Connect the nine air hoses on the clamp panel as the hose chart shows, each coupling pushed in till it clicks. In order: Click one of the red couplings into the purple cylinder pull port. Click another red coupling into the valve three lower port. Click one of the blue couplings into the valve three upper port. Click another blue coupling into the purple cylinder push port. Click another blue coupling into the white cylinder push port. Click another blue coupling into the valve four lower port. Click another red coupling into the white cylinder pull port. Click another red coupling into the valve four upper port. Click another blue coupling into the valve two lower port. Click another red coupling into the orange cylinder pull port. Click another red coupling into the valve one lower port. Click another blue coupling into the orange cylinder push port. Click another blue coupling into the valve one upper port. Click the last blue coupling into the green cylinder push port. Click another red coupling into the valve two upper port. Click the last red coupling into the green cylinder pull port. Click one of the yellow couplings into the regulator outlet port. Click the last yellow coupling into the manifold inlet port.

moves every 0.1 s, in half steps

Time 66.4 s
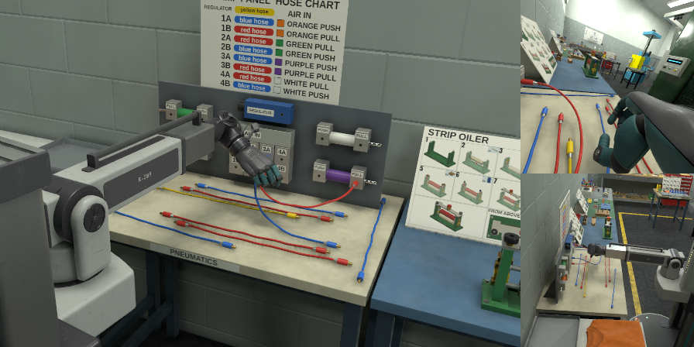C522 R517651598544590502548479415005t518530604i518565605m506535586r492531578l482532570e468613596

R583514422511536505500
R585514423512536504500m500501501
R582518428512536504500
R579522431515538503500
R576530436516540502500
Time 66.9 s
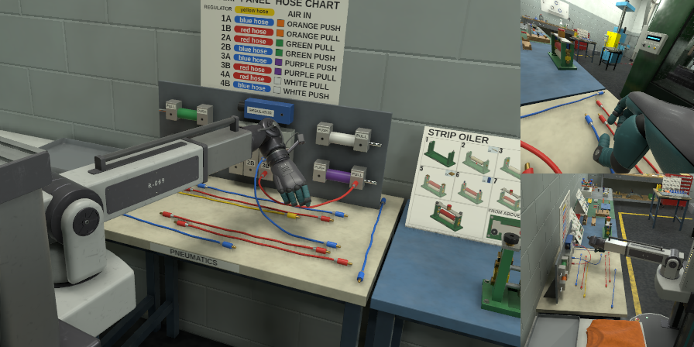C522 R538655578540592500518492402006t518530604i518565605m506536587r492531578l482532570e494613585

R572540441516542499500
R562552451514540498500
R551562460514536498500
R532562476511524498500
R515554489506512499500
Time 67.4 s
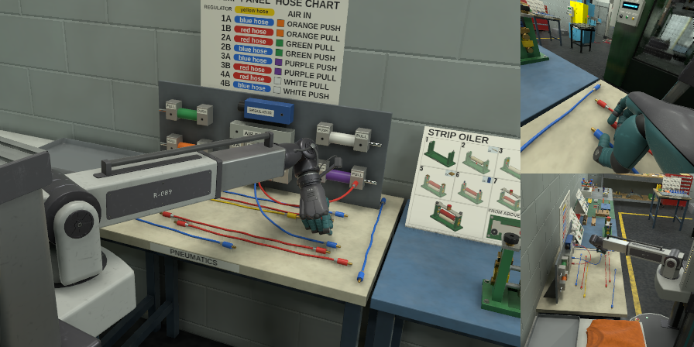C522 R552667567540592499487504401006t518530604i518565605m506536587r492531578l482532570e515622578

R505530496
R502512501
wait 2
R500500500
hold
R500500500
hold
R499500502
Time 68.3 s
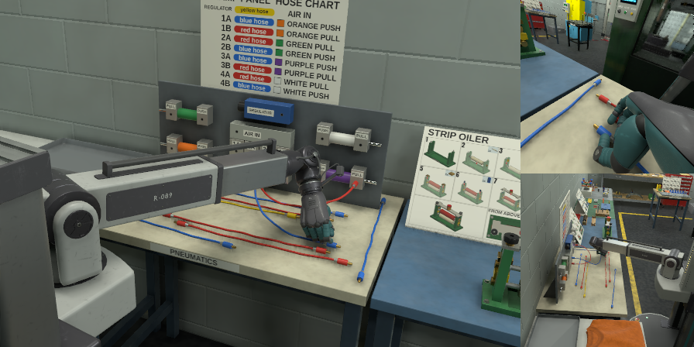C522 R553673566540591499484505401006t518530604i518565605m506536587r492531578l482532570e515626578

hold
hold
hold
R500512500501502498500
R498524499500502497500
R498530499500502497500
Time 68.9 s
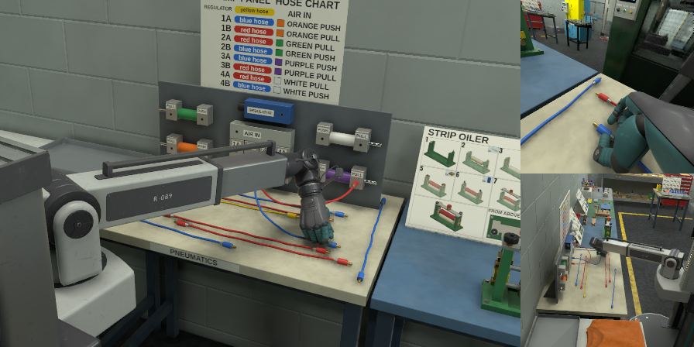C522 R553675566541591499484506402006t518530604i518565605m506536587r492531578l482532570e515628578

R500526500
R500520500
R502522501
hold
hold
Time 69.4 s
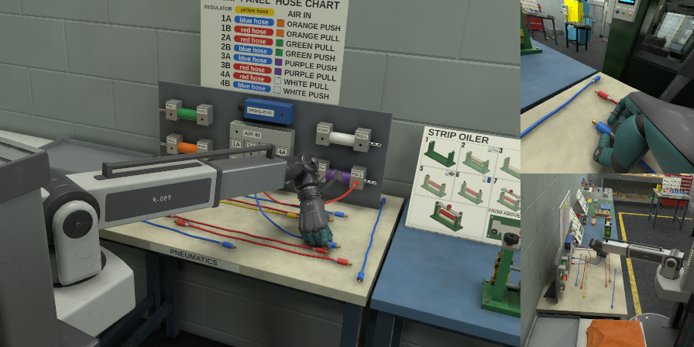C522 R553677566541591496483504401005t518530604i518565605m506535586r492531578l482532570e515630579

Rm501502502
hold
R502516501m501502502
R503500500m501502502
R503482500m501502502
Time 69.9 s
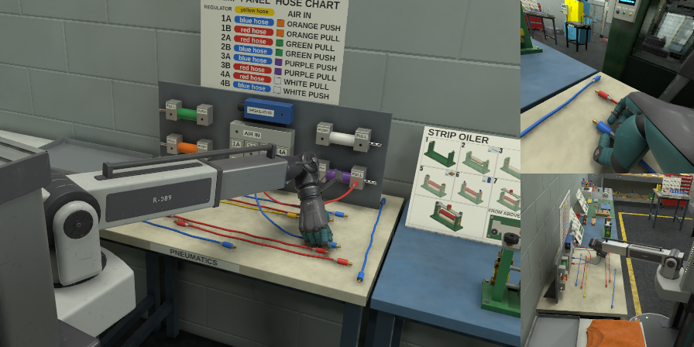C522 R553677566540591497483504401006t518530604i518565605m506536587r492531578l482532570e515629579

R503464500
R500456500m499500500
R500472500m500499499
R502490501500500500500m500499499
hold
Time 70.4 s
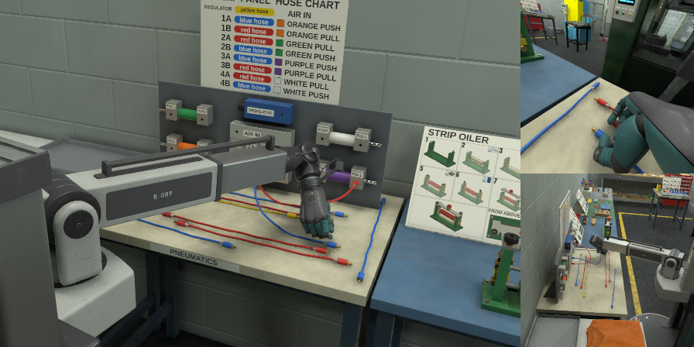C522 R553670566542591498483506402006t518530604i518565605m507537587r492531578l482532570e515623578

hold
R500484500
R500472500
R502488501
R502516501
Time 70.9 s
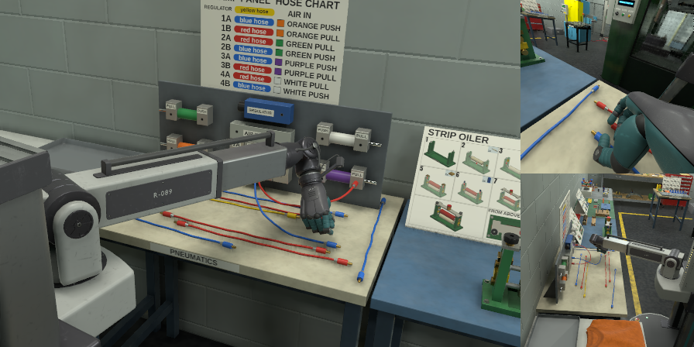C522 R553667566542591498483506402006t518530604i518565605m507537587r492531578l482532570e515620578

R502534501
R500534500
R499524502
hold
hold
hold
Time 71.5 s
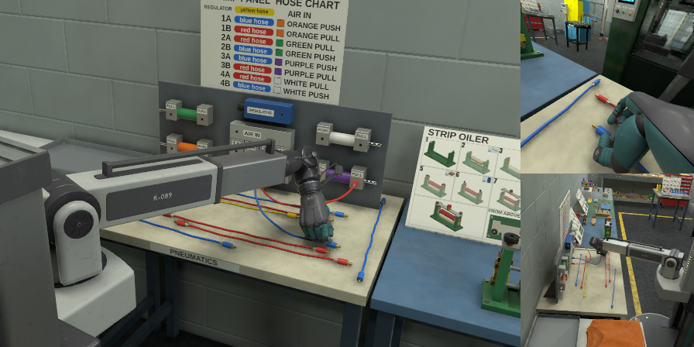C522 R553673566542591498483506402006t518530604i518565605m507537587r492531578l482532570e515626578

R502506501t499504500i500497500
R502514501t499505499i500495499
R502516501t500504500i501495499
R500514500500500503500i501495499
R500512500t500501500
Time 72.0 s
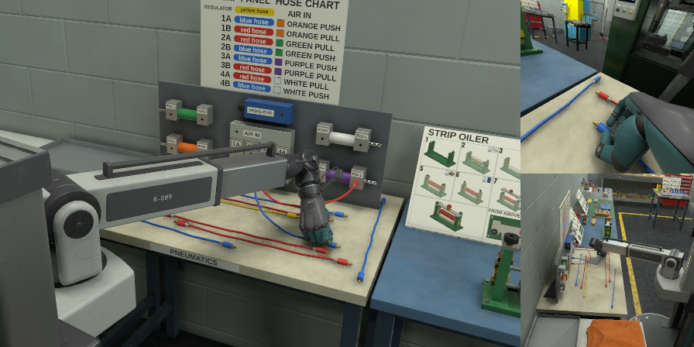C522 R553676566541591498483506402000t518535604i519559604m507536587r492531578l482532570e515628578

R500510500t500502500
R502510501t500502498i500497498r500500499
R503510502t501510494i502490494m500499496r500499496l501500498
R504508508t502517488i504484489m500498496l502499496
R507508515t502516489m500498496r500499496
